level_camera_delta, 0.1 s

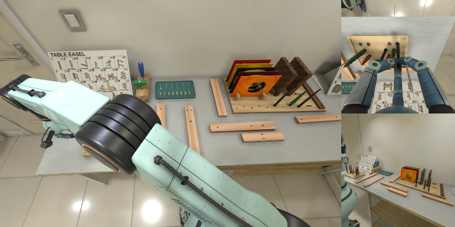R -387 546 255, -2 100 0, -89 -1 47, 1, tips 0 -8 146, 8 4 146, -8 4 146. Base. Camera 742, 0 84 55, 100 0 0

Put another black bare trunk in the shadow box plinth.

R499501506500500500505t500514492i481489486m520489486 B500500500
